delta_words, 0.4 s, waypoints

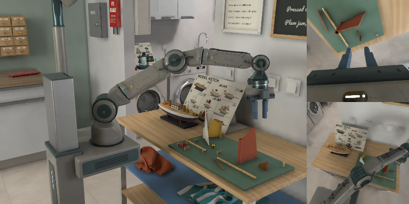R 452 433 1265, 4 99 -16, 97 0 24, 32. Camera 671, 0 28 96, 100 0 0

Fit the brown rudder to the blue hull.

R right 30 down 77 near 55 tipnear 1 ccw 20 tipright 1
